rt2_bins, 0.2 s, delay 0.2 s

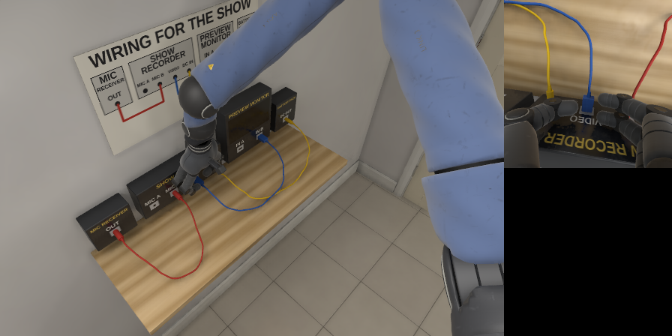R 666 -569 102, 17 -17 -97, 47 88 -7, 29, tips 0 -27 158, 15 24 160, -15 25 160. Base. Camera 351 42 850, 17 -67 -72, -97 -25 0

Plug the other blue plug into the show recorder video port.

0 120 131 140 128 128 128 207 128 128 128 128 128 128 128 128 128 128 128 128
